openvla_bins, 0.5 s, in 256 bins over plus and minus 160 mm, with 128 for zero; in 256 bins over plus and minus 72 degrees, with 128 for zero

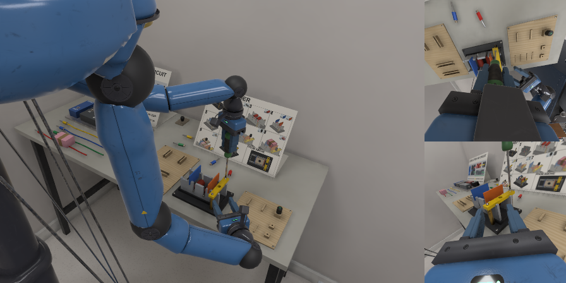R 37 215 1041, -30 -48 82, 95 -13 28, 50. L 60 15 1067, -5 82 56, 60 48 -64, 30. Base. Camera 855, 5 -82 -57

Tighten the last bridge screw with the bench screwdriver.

128 128 128 128 128 128 134 128 129 127 123 208 183 56 128 128 128
